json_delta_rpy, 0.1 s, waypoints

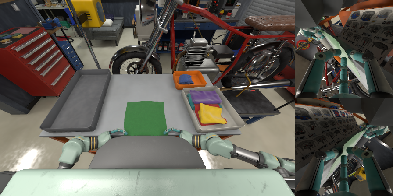R 276 -109 892, 29 84 -47, 15 44 88, 15, tips 0 -14 147, 14 8 147, -14 8 147. L 273 129 892, 32 -82 -47, -17 44 -88, 15, tips 0 15 146, 14 -8 146, -14 -8 146. Base. Head 0 52. Camera 97 -1 1490, 62 0 -79, 0 -100 0

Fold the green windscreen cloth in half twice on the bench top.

{"right": {"position": {"x": 0.1, "y": -1.2, "z": -2.0}, "grip": 0.06, "thumb": {"thumb_x": 0.0, "thumb_y": 3.9, "thumb_z": -0.1}, "index": {"index_x": -3.8, "index_y": -2.4, "index_z": 0.0}, "middle": {"middle_x": 3.8, "middle_y": -2.0, "middle_z": 0.0}}, "left": {"position": {"x": -0.1, "y": 2.6, "z": -1.1}, "grip": 0.08, "thumb": {"thumb_x": 0.0, "thumb_y": -3.3, "thumb_z": 0.0}, "index": {"index_x": -2.6, "index_y": 1.3, "index_z": 0.0}, "middle": {"middle_x": 2.0, "middle_y": 1.4, "middle_z": 0.0}}, "base": {"forward": 0.2, "left": 0.8, "turn_left": 0.0}, "head": {"pan": -0.1, "tilt": 0.0}}
